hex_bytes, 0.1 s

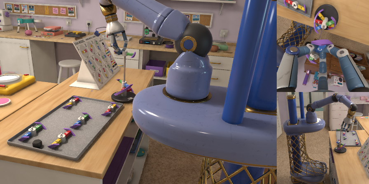R -77 260 1165, 30 94 -15, 43 0 90, 6, tips 0 -22 146, 5 2 146, -5 2 146. Base. Camera 1270, 2 38 93, 100 -4 0

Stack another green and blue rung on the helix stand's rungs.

808801801800800800DFF800800800800800800800800800800800800
